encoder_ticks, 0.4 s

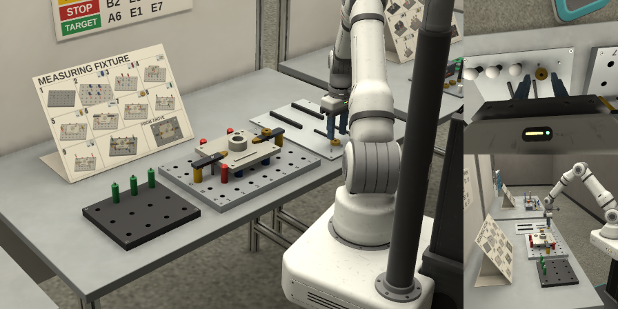R joints 57 39 102 0 40 -43, 353 -455 48, 0 1 -100, 25 97 1, 42. Torso joints 535. Camera -390 1185 949, 49 -72 -48, -83 -56 0
2700,2488,3210,2052,2499,1560,42,535

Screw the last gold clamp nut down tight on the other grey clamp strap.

2697,2494,3213,2050,2488,1564,42,535
